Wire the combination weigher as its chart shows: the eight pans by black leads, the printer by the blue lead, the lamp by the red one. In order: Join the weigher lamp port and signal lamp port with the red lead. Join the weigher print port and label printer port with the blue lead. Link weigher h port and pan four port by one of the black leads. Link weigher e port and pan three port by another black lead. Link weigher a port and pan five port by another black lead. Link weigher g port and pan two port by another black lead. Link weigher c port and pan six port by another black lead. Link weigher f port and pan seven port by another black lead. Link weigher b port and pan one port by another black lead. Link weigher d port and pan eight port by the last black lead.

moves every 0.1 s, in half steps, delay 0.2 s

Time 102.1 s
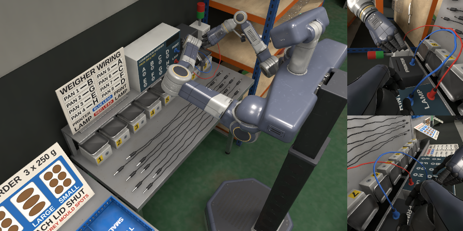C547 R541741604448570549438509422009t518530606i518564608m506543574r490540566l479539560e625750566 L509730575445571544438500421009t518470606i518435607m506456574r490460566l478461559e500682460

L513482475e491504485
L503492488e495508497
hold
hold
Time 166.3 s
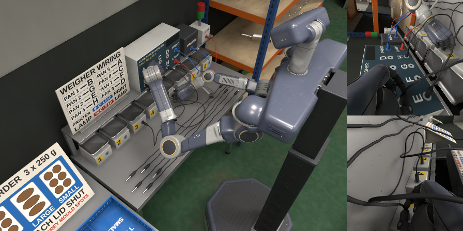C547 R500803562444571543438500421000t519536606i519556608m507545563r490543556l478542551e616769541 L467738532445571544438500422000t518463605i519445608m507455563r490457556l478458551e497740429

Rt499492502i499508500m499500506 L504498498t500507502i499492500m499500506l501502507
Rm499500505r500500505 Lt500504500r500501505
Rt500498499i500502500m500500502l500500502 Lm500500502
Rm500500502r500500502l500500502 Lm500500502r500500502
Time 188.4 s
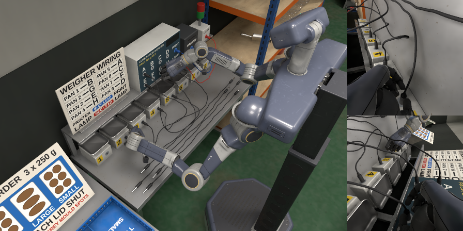C547 R486755555444571544439500421009t517530607i518564608m506543574r490540565l478540558e597753554 L441803486435569532440479423010t518471607i518435608m506457573r490460565l478461557e519762408

R508482495 L512482496
R520472491 L517472492l501500501
R531464489 L522464483
R542460486 L530456471
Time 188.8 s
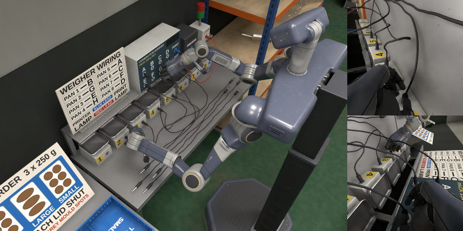C547 R487753555444571544439500421009t517530606i518565608m506543574r490540566l479539560e596752554 L442801486435569532440479423009t518470606i518436608m506456575r490460566l478461559e520762408

R549460486 L535456463
R543468487 L528464466e517502477
R531478491 L519474477
R517490496 L510486488
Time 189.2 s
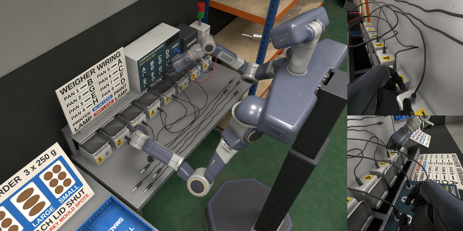C547 R495745552444570544439500421009t517530606i518565608m506543574r490540566l479539560e599753556 L447792480435569532440479423009t518470606i518436608m506456575r490460566l479461559e524764403

hold
R502498501
hold
hold
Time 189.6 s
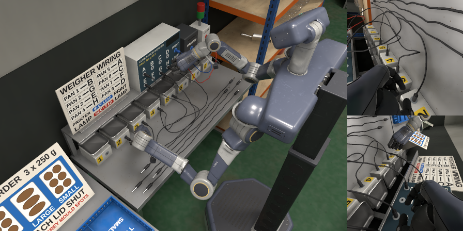C547 R499743551444570544439500421009t517530606i518565608m506543574r490540566l479539560e600753556 L450789477435569532440479423009t518470606i518436608m506456575r490460566l479461559e526765401

hold
R514498497500502500500 L505494496500498500500i500500499
R528498494500506500500t500499500 L509492494500494500500t500501500i500499499
R549496490500508500500 L514488490503490499500
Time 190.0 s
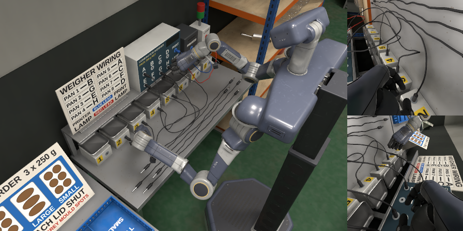C547 R499742551444571544438500421009t517530606i518565608m506543574r490540566l479539560e600752556 L450789477435569532440479423009t518470606i518436608m506456575r490460566l479461559e526765401

R570494487500510500500t500499500i499501500 L518484483504488500500t500502500i500498500
R586494483500514500500t500499500 L524480477504484500500
R594492481500516500500t500498500i500502500 L526478474503480499500i499498500
R596492482500518500500i500501500 L525480475503480499500i499499500
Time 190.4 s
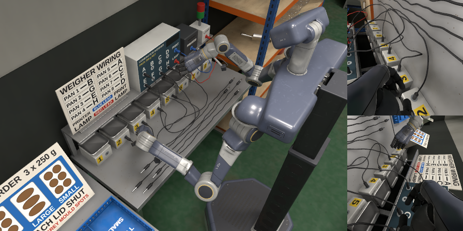C547 R511742548447570547433500426011t517529606i518565608m506543574r490540566l479539560e605757555 L453786473433569528446481418011t518472606i518434607m506456575r490460566l479461559e530767400

R594496486500518500500i500501500 L522486476506480499500t500501500
R588506496498518499500 L518492478506480499500
R581518510499518497500 L514496478503480499500
R572532528501518498500 L511502479503480499500
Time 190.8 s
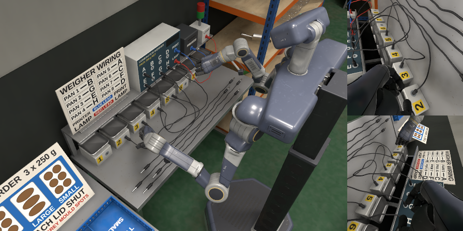C547 R532741545453570554424499435013t518527606i517566608m506543574r490540566l479539560e615764549 L457783467430568520460485410013t518473606i517433608m506456575r490460566l479461559e540771402

R561544543501520498500 L511506479504478498500
R555554551498520499500 L510506480506478499500
R552560556500520500500 L510506480504480500500
R550562560501522498500 L510508480503480499500
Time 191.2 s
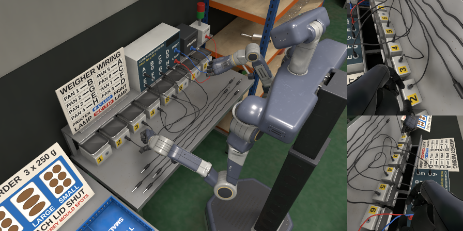C547 R547749553462570560416499446013t518527606i517567608m506543574r490540566l479539560e626773536 L460783463428569511475488404013t518473606i517433608m506456575r490460566l479461559e549775406

R552562561501522498500 L510508480503480499500
R551560562500520500500 L510508480504480500500
R548558563500520500500 L510506480506480499500
R547558560501520498500 L510506480506480499500
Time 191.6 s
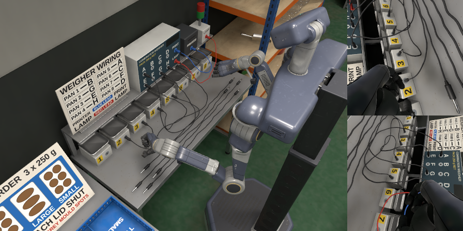C547 R558762567472571565408499461013t518527606i517567608m506543574r490540566l479539560e632778510 L461785458427569502489491401013t518473606i517433608m506456575r490460566l479461559e558778414

R549558557501522498500 L510506480504480500500
R549558557500522500500 L509510482503480499500
R548558559500520500500 L508512484503480499500
R546558559500520500500 L506518487503480499500
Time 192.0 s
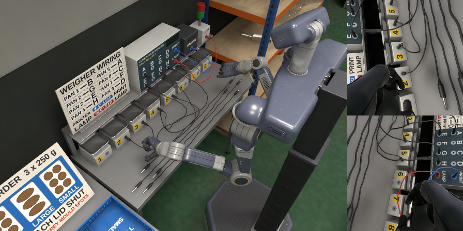C547 R569776580483571568403500475013t518527606i517567608m506543574r490540566l479539560e629778497 L463787453428569493505495400013t518473606i517433608m506456575r490460566l479461559e567778423

R543558560502520501500 L503528492503482499500
R538560559502520501500 L497538493503484499500
R533560556500520500500 L493544496503486499500
R526554549500518500500 L494540499504488500500
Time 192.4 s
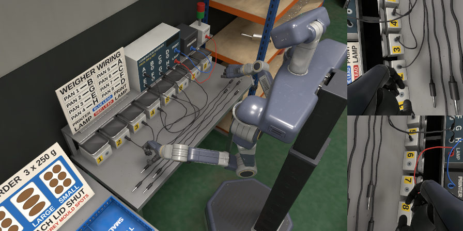C547 R579789594493571570400499490013t518527606i517567608m506543574r490540566l479539560e627778495 L464792451430570485519497402013t518473606i517433608m506456575r490460566l479461559e574777432

R521544539501516498500 L496534500503490499500e510498504
R515532526501512498500 L496524500503492499500e506500494
R508520514502506501500 L498514499e503502495
R503508507 L499506497500498500500e502502497
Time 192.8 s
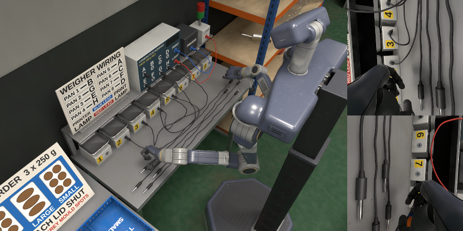C547 R584800604502571570400500503013t518527606i517567608m506543574r490540566l479539560e628778498 L462801450432571480527499404013t518473606i517433608m506456575r490460566l479461559e577776435

R502500501500502500500
hold
hold
hold
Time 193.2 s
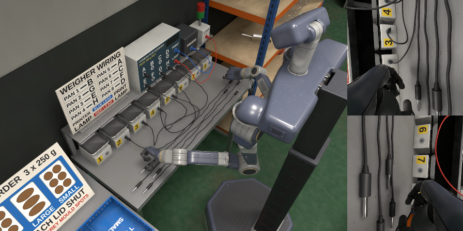C547 R585802606504571571400500506013t518527606i517567608m506543574r490540566l479539560e628778498 L462802450433571479529500404013t518473606i517433608m506456575r490460566l479461559e577777434

hold
R499500497 L501500498
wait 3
R502506501 L503506499
R502516501 L502516501
